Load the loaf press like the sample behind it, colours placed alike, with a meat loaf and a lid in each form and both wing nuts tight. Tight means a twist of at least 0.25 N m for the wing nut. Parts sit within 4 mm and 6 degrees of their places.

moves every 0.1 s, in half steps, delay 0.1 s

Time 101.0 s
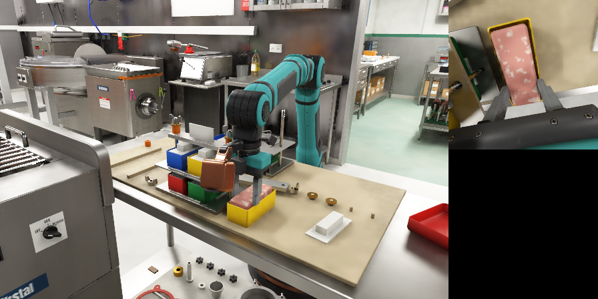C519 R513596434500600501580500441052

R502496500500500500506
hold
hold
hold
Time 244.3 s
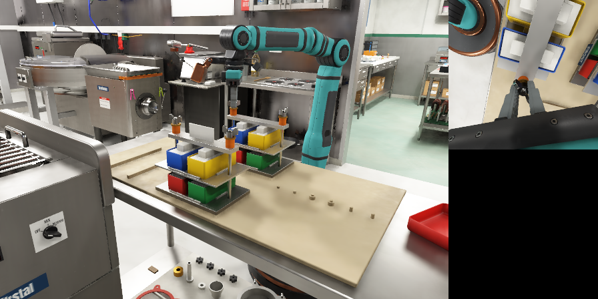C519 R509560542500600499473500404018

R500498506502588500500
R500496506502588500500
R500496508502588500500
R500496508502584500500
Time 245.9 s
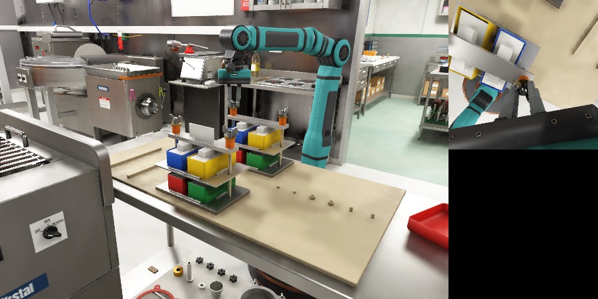C519 R508560542500600499400500499018

R502496508502532500500
R502496508502532498500
R502496508502530498500
R502496508502530498500
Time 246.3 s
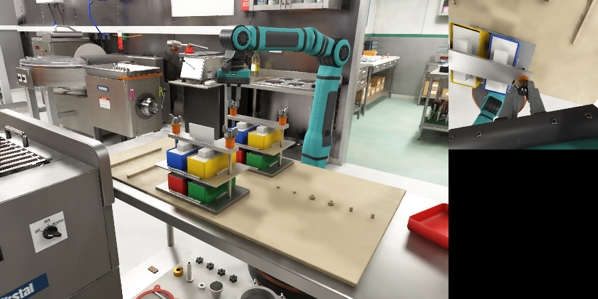C519 R508560542500600499402500518018

R502496508502530500500
R502496508502534500500
R502496508502552500500
R502496506502566498500
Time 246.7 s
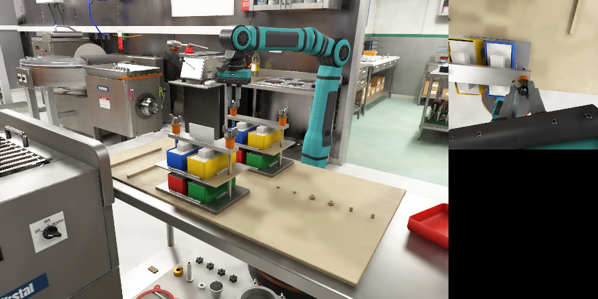C519 R508560542500600499408500540018

R502496506502552498500
R502498500500490500500
hold
hold
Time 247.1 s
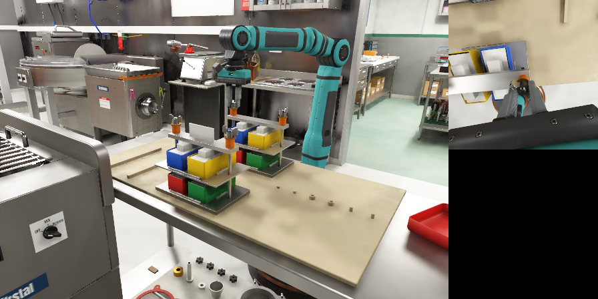C519 R508560542500600499410501544019

hold
hold
R500498502500504502532
hold
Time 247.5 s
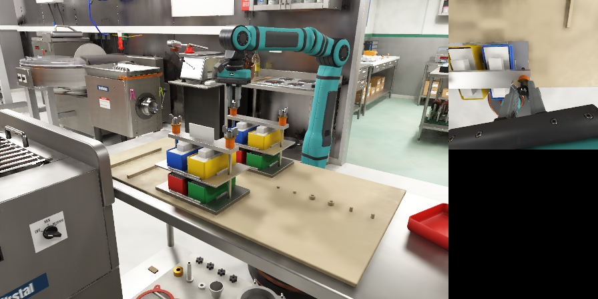C519 R508560542500600499410501543020

R502498502
hold
R502490502
R500460500
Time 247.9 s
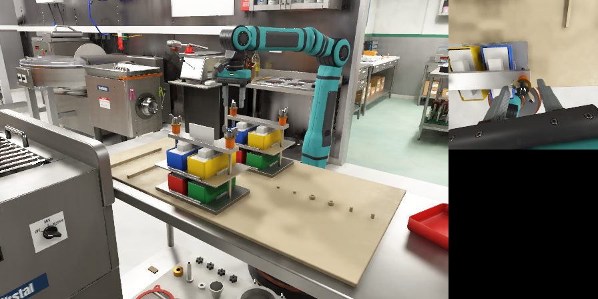C519 R508560542500600499411500545051

R500430500
R502412500
R504410502
R504412502
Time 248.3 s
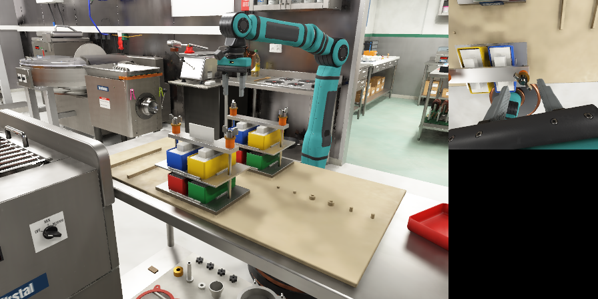C519 R508546542499600499411500545051

R502420502
R502448502
R502476502
R502494502
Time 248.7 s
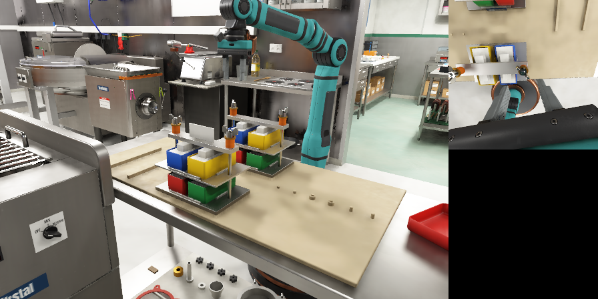C519 R508535542500600499411500545051

hold
hold
hold
hold
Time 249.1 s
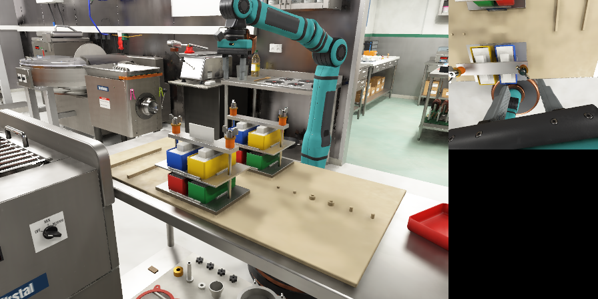C519 R508535542500600499411500545051

hold
hold
hold
hold
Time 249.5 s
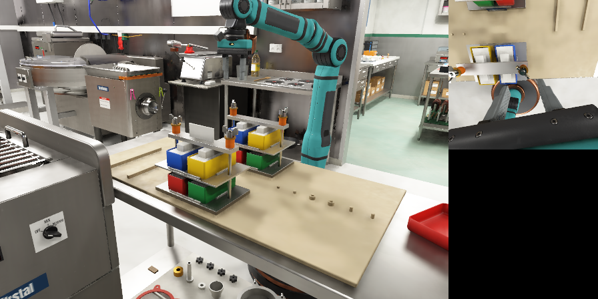C519 R508535542500600499411500545051

done
